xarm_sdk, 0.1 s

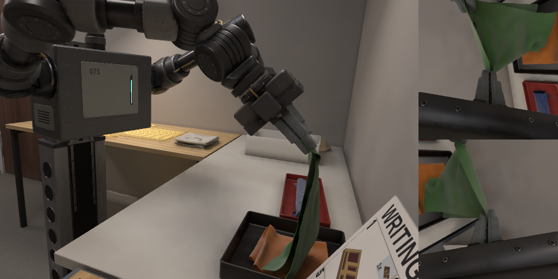R 797 -109 1060, 67 29 -68, 67 14 72, 3. L 757 8 1059, 74 -7 -67, -63 28 -72, 2. Base. Camera 916 -581 1161, -54 81 -22, 82 57 5
right.set_servo_cartesian([796.5, -108.9, 1059.8, 133.3, -5.5, 107.8])
right.set_gripper_position(20)
left.set_servo_cartesian([757.2, 8.2, 1059.4, -132.9, 9.4, -104.3])
left.set_gripper_position(15)
base.move(0.0, 0.0, 0.0)

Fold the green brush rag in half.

right.set_servo_cartesian([779.9, -105.9, 1072.9, 135.4, -5.4, 107.6])
right.set_gripper_position(0)
left.set_servo_cartesian([740.8, 11.3, 1075.3, -134.5, 8.6, -104.6])
left.set_gripper_position(1)
